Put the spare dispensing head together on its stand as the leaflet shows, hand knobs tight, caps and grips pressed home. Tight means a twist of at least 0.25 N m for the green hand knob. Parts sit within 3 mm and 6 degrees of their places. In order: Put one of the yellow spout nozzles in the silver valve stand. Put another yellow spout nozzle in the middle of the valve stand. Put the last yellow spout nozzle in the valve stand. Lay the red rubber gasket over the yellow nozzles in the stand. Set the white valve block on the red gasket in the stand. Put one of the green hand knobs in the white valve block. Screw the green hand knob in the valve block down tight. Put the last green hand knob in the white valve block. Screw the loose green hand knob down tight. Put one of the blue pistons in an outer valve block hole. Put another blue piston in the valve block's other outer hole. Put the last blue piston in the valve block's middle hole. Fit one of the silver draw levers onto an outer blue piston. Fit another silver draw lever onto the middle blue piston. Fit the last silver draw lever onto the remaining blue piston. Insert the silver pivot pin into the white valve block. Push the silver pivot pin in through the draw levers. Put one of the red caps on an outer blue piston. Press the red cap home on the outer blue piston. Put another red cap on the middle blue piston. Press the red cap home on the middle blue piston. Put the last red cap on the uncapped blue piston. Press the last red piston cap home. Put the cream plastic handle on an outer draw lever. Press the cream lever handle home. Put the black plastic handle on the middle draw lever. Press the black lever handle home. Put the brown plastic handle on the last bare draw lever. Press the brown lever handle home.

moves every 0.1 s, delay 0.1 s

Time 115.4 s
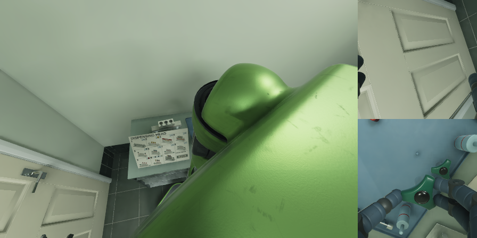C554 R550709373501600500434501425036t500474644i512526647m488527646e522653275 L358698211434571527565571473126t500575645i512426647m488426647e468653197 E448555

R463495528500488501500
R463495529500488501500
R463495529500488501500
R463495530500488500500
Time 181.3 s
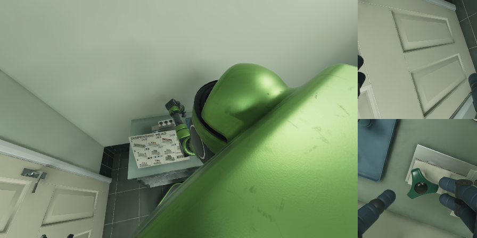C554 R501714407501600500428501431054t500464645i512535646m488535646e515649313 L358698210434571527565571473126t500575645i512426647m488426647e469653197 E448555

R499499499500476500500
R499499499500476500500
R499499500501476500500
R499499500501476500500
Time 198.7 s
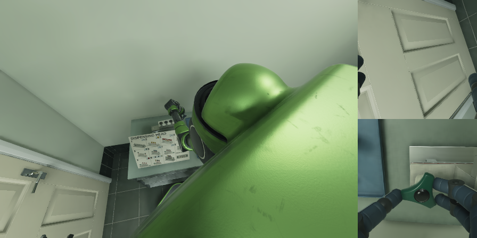C554 R501720407500600501406501465037t500474645i512526646m488529646e512646320 L358698210434571527565571473126t500575645i512426647m488426647e469653197 E448555

R500498498500512500500
R500499497500518500500t500512497i500490498m500492499
R500499497500522500500t500510497i500492498m500494498
R500499497500524500500t500512497i500491498m500492499
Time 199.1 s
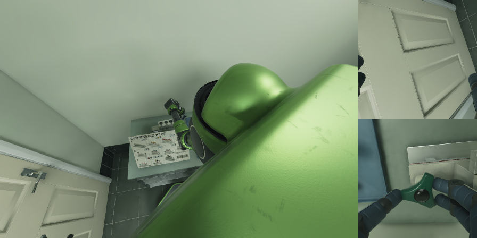C554 R501720407501600500402501481037t500473645i512526646m488529646e511644323 L358698210434571527565571473126t500575645i512426647m488426647e469653197 E448555

R500499497500524500500t500514496i500489497m500491498
R500499497500524500500t500515495i500488497m500490498
R500499497500524500500
R499499497500525500500
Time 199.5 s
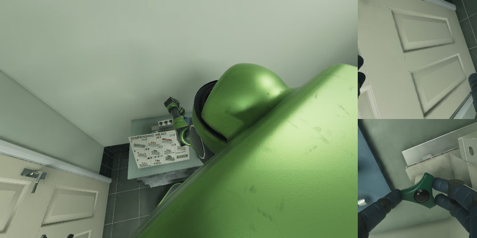C554 R501720406501600501400501508037t500474645i512526646m488529646e510642328 L358698210434571527565571473126t500575645i512426647m488426647e469653197 E448555

R499499497500525500500
R499499497500524500500
R499499497500524500500
R498498497500524501500
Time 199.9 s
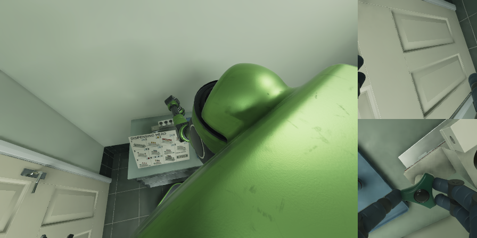C554 R501720406501600501406501534037t500474645i512526646m488529646e509639332 L358698210434571527565571473126t500575645i512426647m488426647e469653197 E448555

R498498497499524501500
R498499497499524501500
R498499497500519500500
R498498497500514500500
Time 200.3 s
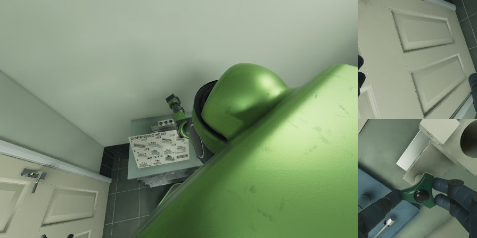C554 R501720405501600500418500558037t500473645i512526646m488529646e509637337 L358698210434571527565571473126t500575645i512426647m488426647e469653197 E448555

R498498498500508500500
hold
hold
hold
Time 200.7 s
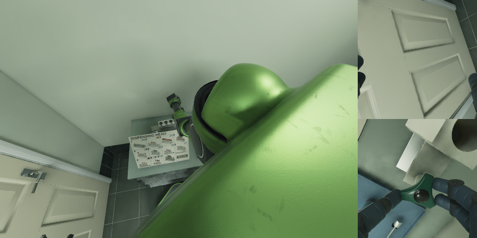C554 R501720405501600500423501563037t500473645i512526646m488529646e509636338 L358698210434571527565571473126t500575645i512426647m488426647e469653197 E448555

Rt500511497i500492498m500493498
Rt500504499i500497499m500497499
Rt500499500i500501500m500501500
Rt500498500i500502500m500502500
Rt500497500i500503500m500504500
Rt500497500i500504500m500505500
Rt500493500i500507500m500505500
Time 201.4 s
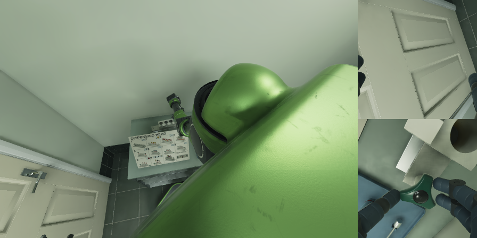C554 R501720405501600500423501563043t500470645i512528646m488532646e509636338 L358698210434571527565571473126t500575645i512426647m488426647e469653197 E448555

Ri500506500
Ri500505500
hold
hold
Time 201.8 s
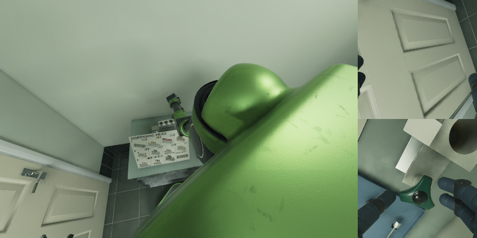C554 R501720405501600500422501563054t500463645i512535646m488535646e509636338 L358698210434571527565571473126t500575645i512426647m488426647e469653197 E448555

R500495498
R500490498
R500487498
R501486498500499500500
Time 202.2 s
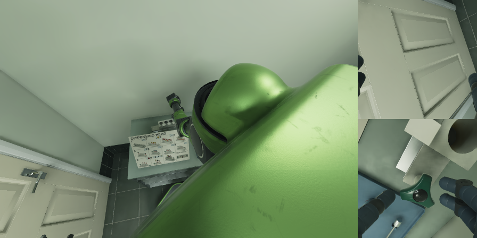C554 R501718405501600500423500563055t500463645i512535646m488535646e510637337 L358698210434571527565571473126t500575645i512426647m488426647e469653197 E448555

R501488499500494500500
R502490499500487500500
R501493500500481500500
R501496500500478500500
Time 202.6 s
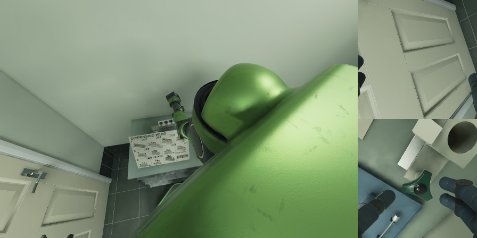C554 R501715405500600500416500554055t500463645i512535646m488535646e510638334 L358698210434571527565571473126t500575645i512426647m488426647e469653197 E448555

R500498500500477500500
R501499500500476500500
R501499500500476500500
R501498500500476500500
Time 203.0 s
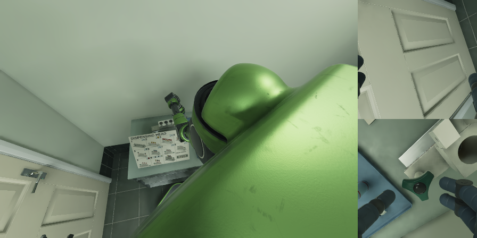C554 R501714406500600500405500530055t500463645i512535646m488535646e510640331 L358698210434571527565571473126t500575645i512426647m488426647e469653197 E448555

R501498500500476500500
R500498500501476500500
R500499500501476499500
R500499500501476499500
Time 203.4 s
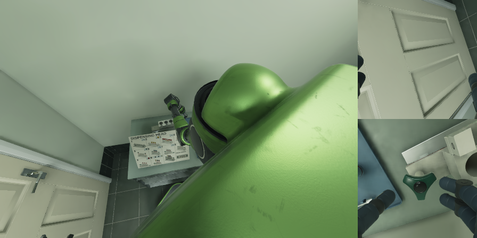C554 R501714406500600500400500503055t500463645i512535646m488535646e511643326 L358698210434571527565571473126t500575645i512426647m488426647e469653197 E448555

R500499500500476500500
R500500500500476500500
R500500500500476500500
R500500500500476500500
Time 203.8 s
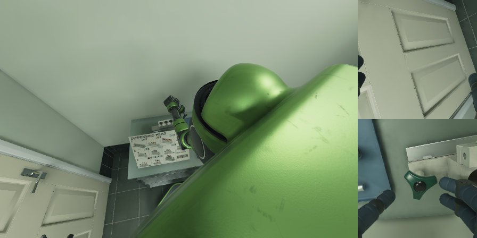C554 R501714407501600500403501476055t500463645i512535646m488535646e512645322 L358698210434571527565571473126t500575645i512426647m488426647e469653197 E448555

R500499501501475500500
R500499500501476500500
R500499500501476500500
R500499500500476500500
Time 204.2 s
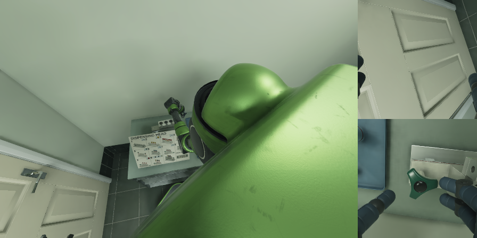C554 R501714407501600500413501450055t500463645i512535646m488535646e513647317 L358698210434571527565571473126t500575645i512426647m488426647e469653197 E448555

R500500500500476500500
R500499500500476500500
R500500500500476500500
R500499500501476500500
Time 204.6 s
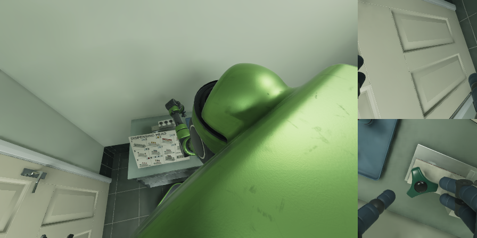C554 R500714408501600500430501429055t500463645i512535646m488535646e515649313 L358698210434571527565571473126t500575645i512426647m488426647e469653197 E448555

R500499499500476500500
R500498499500476500500
R500498500500476500500
R500499500501476500500
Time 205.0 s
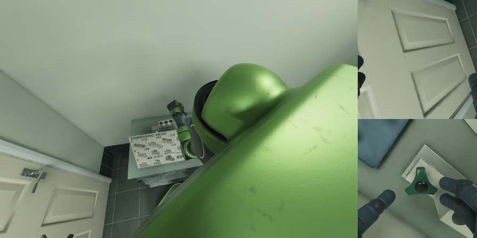C554 R500714408501600500452500412055t500463645i512535646m488535646e517650310 L358698210434571527565571473126t500575645i512426647m488426647e469653197 E448555

R500501499501476501500
R499503499501476501500
R500505499500480500500
R500508499500485500500
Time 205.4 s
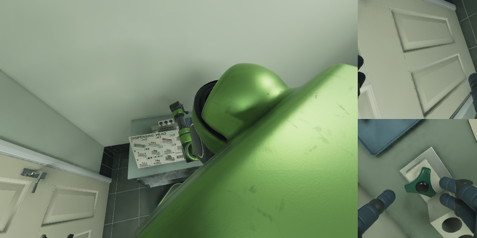C554 R500715408501600500477501403055t500463645i512535646m488535646e518651307 L358698210434571527565571473126t500575645i512426647m488426647e469653197 E448555

R501509500
R501510499
R500510499
R500509498
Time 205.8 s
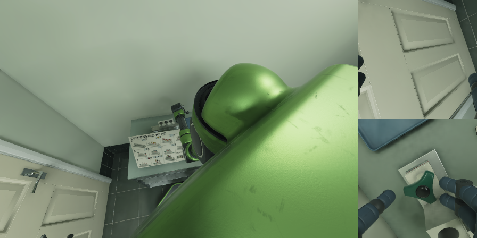C554 R500718408501600500484501401055t500463645i512535646m488535646e519651307 L358698210434571527565571473126t500575645i512426647m488426647e469653197 E448555

R500506498
R500503499
hold
Rt500504500i500496500m500496500
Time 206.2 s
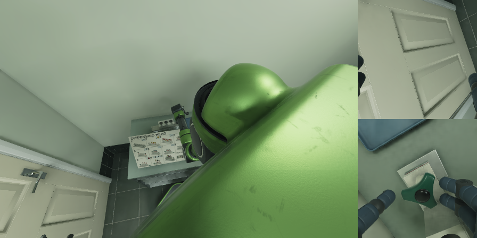C554 R500720408501600501484501401055t500463645i512535646m488535646e518651307 L358698210434571527565571473126t500575645i512426647m488426647e469653197 E448555

Ri500495500
Rt500505500m500495500
Rt500504500i500495500m500496500
Rt500504500i500495500m500495500
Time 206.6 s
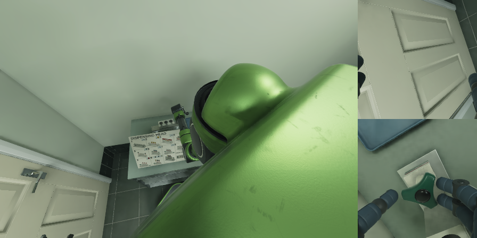C554 R500720408501600501484501401046t500468645i512531646m488532646e518651308 L358698210434571527565571473126t500575645i512426647m488426647e469653197 E448555

Rt500504500i500495500m500501500
Rt500504500i500495500m500501500
Rt500504500i500501500
Rt500504500i500501500
R501499499500499500500t500502499i500496499m500497499
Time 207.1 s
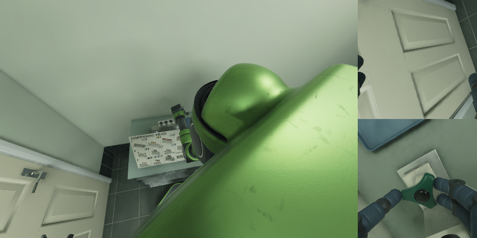C554 R500720408501600501484501401040t500473645i512529647m488532646e518651308 L358698210434571527565571473126t500575645i512426647m488426647e469653197 E448555

Rt500507498i500490498m500492499
Rt500512496i500486497m500488498
Rt500514496i500486497
Rt500514496m500489498
Rt500510498i500491498m500493499
hold
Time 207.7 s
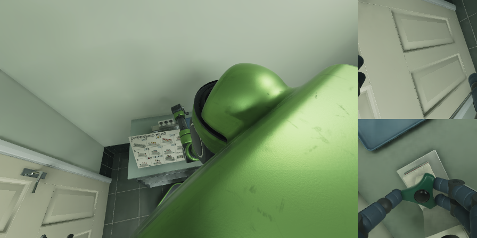C554 R500720408501600500484500401037t500474645i512527647m488530646e519651307 L358698210434571527565571473126t500575645i512426647m488426647e469653197 E448555

Ri500490498
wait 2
R500499499500503500500
R500499499500506500500
R501498499500512500500
R501498500500518500500
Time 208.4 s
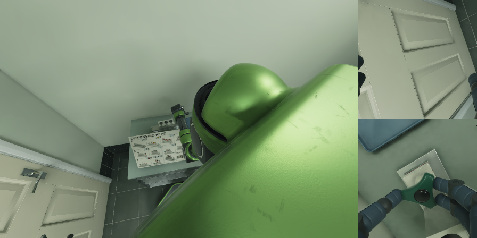C554 R500720408501600500479500402037t500474645i512526647m488530646e518651308 L358698210434571527565571473126t500575645i512426647m488426647e469653197 E448555

R501498500501522500500
R502498499501524500500
R502498499501524500500i500490497
R502499499500524500500
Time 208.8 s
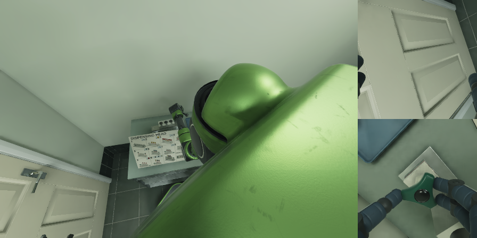C554 R500720408501600501455501411037t500473645i512526647m488530646e517650310 L358698210434571527565571473126t500575645i512426647m488426647e469653197 E448555

R502499499500524500500
R502499499500524500500t500511497
R501499499500524500500t500510497
R501499498500524500500
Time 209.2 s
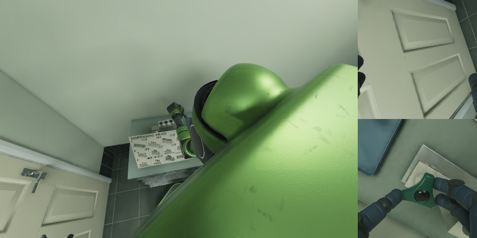C554 R501720407500600500433501426037t500474645i512526647m488530646e515649313 L358698210434571527565571473126t500575645i512426647m488426647e469653197 E448555

R501499498500524500500
R501499498500524500500
R501499498500524500500
R501499498500524500500
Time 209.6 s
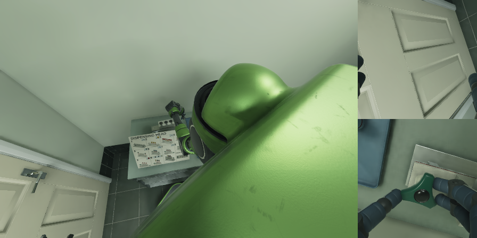C554 R501720407500600501415501447037t500473645i512526646m488529646e513647317 L358698210434571527565571473126t500575645i512426647m488426647e469653197 E448555

R500499498500519500500
R500499498500514500500t500511497
Rt500513496i500489497m500492498
Rt500514496m500491498
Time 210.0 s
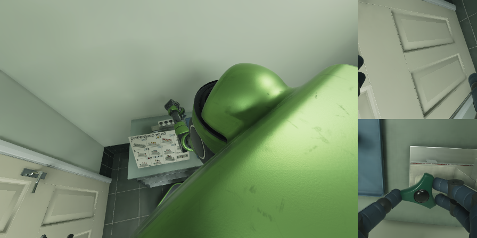C554 R501720407500600501407501463037t500473645i512526646m488529646e512646320 L358698210434571527565571473126t500575645i512426647m488426647e469653197 E448555

Rt500515496i500488497m500490498
hold
hold
R500499498500503500500
R500499498500506500500
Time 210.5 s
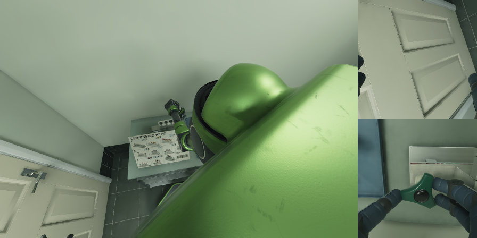C554 R501720407500600501406501465037t500473645i512526646m488529646e512646320 L358698210434571527565571473126t500575645i512426647m488426647e469653197 E448555

R500499498500512500500
R500499498500518500500
R499499498500522500500
R499499498500524500500
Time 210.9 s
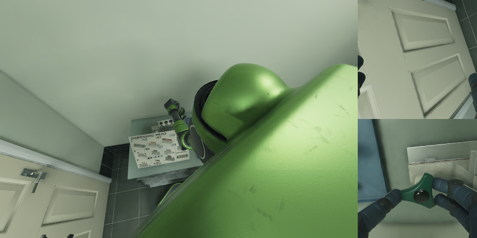C554 R501720407501600501402501481037t500473645i512526646m488529646e511644323 L358698210434571527565571473126t500575645i512426647m488426647e469653197 E448555

R499499497500524500500
R499499497500524500500
R499499497500524501500
R499499497500524501500
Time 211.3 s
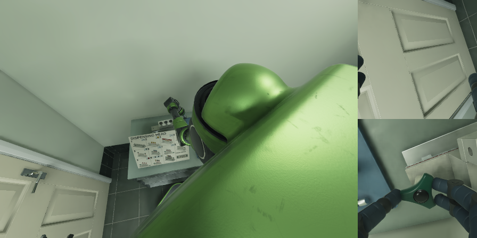C554 R501720406501600501400501508037t500473645i512525646m488528646e509642328 L358698210434571527565571473126t500575645i512426647m488426647e469653197 E448555

R499498497500524501500
R499498497499524500500
R498498497499524500500
R498498497500524501500
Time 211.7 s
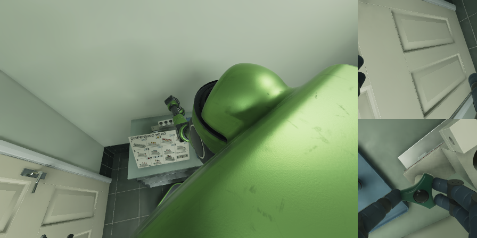C554 R501720406501600500406501535037t500473645i512525646m488528646e509639333 L358698210434571527565571473126t500575645i512426647m488426647e469653197 E448555

R498498497500524501500
R498498497500523501500
R498498497500519501500
R498498498500514501500
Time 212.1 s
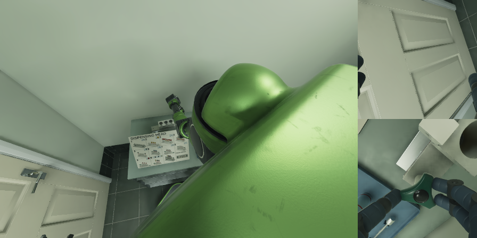C554 R501720405501600500418501557037t500473645i512525646m488528646e509637336 L358698210434571527565571473126t500575645i512426647m488426647e469653197 E448555

R498498498
Rt500516495i500488497m500490498
R499499499500501500500t500515495i500489497m500491498
hold
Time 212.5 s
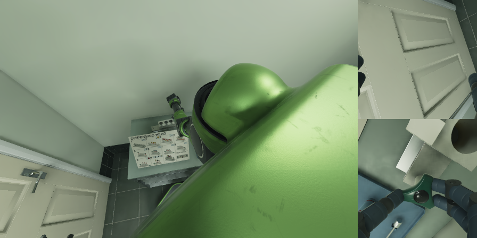C554 R501720405501600500422500563030t500476645i512522646m488525646e509636338 L358698210434571527565571473126t500575645i512426647m488426647e469653197 E448555

hold
hold
Rt500508498i500495499m500496499
R499501499500500501500t500500501i500501500m500501500
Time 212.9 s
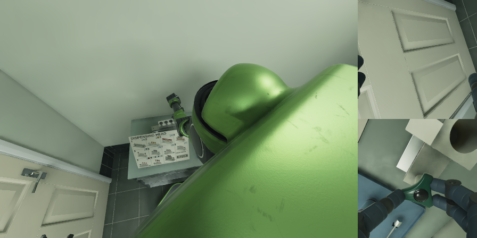C554 R501719406501600500423501563030t500476644i512522646m488524646e509636338 L358698210434571527565571473126t500575645i512426647m488426647e469653197 E448555

Rt500498501i500503500m500502500
Rt500497500i500504500m500503500
Rt500496500i500505500m500504500
Rt500493500i500507500m500508500
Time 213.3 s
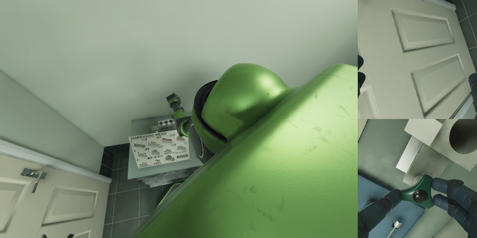C554 R501720405501600500423501563038t500472645i512526646m488527646e509636338 L358698210434571527565571473126t500575645i512426647m488426647e469653197 E448555

Rt500490500i500509500m500507500
Rt500493500m500506500
hold
Rm500502501
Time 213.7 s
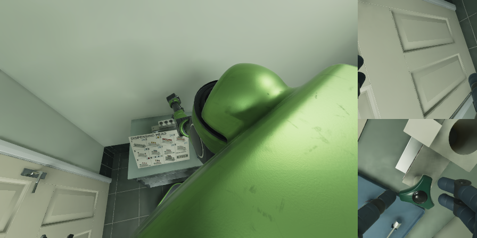C554 R501720405500600500423500563054t500464645i512535646m488535646e509636338 L358698210434571527565571473126t500575645i512426647m488426647e469653197 E448555

R500498499
R500494499
R500490499i500501501
R500487499
R500486499500497500500
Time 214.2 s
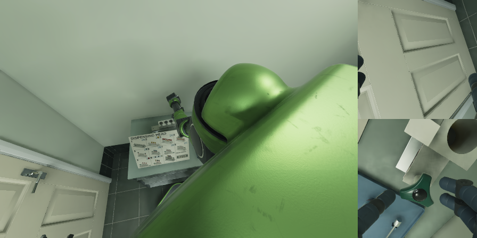C554 R501718405500600500423500563055t500464645i512536647m488536647e510637337 L358698210434571527565571473126t500575645i512426647m488426647e469653197 E448555

R501487499500491500500
R501490499500485500500
R501495499500480500500
R500498500500477500500
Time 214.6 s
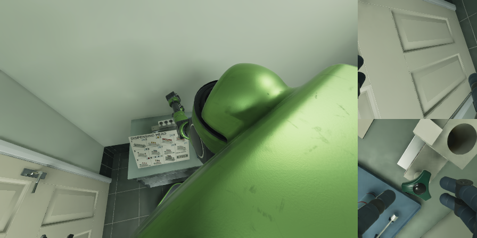C554 R501714406500600500415500552055t500464645i512536647m488536647e510638334 L358698210434571527565571473126t500575645i512426647m488426647e469653197 E448555

R500499500500476500500
R501499500500476499500
R501499500500476499500
R501499500500476500500
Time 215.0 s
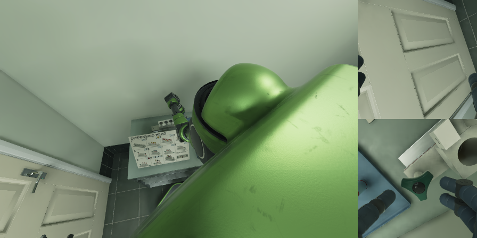C554 R501714406501600500404501528055t500464645i512536647m488536647e510641330 L358698210434571527565571473126t500575645i512426647m488426647e469653197 E448555

R501499500500476500500
R501499501501476500500
R501500500501476500500
R501500500501476500500
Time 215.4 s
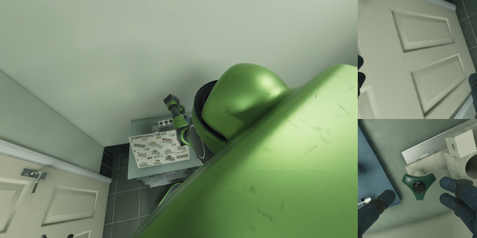C554 R501714407500600500400500500055t500464645i512536647m488536647e511643326 L358698210434571527565571473126t500575645i512426647m488426647e469653197 E448555

R500499499500476500500
R500499500500475500500
R500498500500475500500
R500499500500476500500
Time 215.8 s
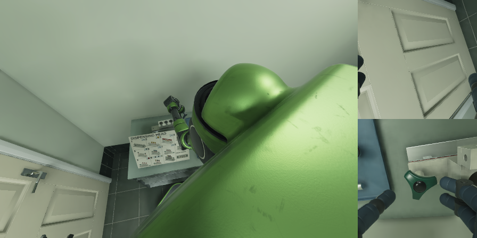C554 R501714407500600500404500473055t500464645i512536647m488536647e512645321 L358698210434571527565571473126t500575645i512426647m488426647e469653197 E448555

R500499500501476500500
R500500500501476500500
R500499500501476500500
R500499500500476500500
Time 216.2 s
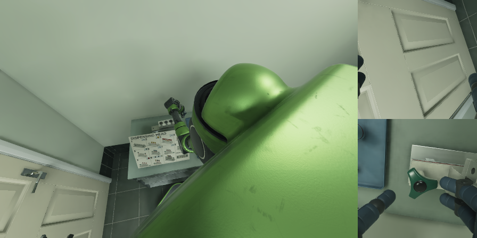C554 R501714407501600500415501448055t500464645i512536647m488536647e513647317 L358698210434571527565571473126t500575645i512426647m488426647e469653197 E448555

R500499500500476500500
R500499500500476500500
R500499499501476500500
R500499500501476500500
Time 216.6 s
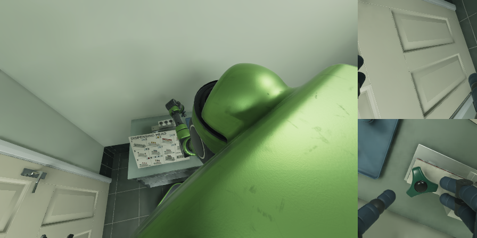C554 R500714408501600500432500427055t500464645i512536647m488536647e515649313 L358698210434571527565571473126t500575645i512426647m488426647e469653197 E448555

R500499499501476500500
R499499500500476500500
R499499500500476500500
R500500500500476500500
